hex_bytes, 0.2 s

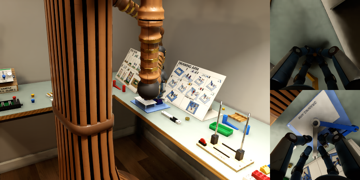R 159 563 1404, 0 100 3, 79 -1 61, 33, tips 0 -26 178, 26 0 179, 0 27 179, -26 0 179. L 201 633 1892, 0 100 0, -77 0 -63, 12, tips 0 15 179, 16 0 179, 0 -16 179, -16 0 179. Base. Camera 652, 1 36 93, 100 -4 0

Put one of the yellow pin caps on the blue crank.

800800800800800800D5E800800800800800800800800800800800800800800800800800800FFF800800800800800800800800800800800800800800800
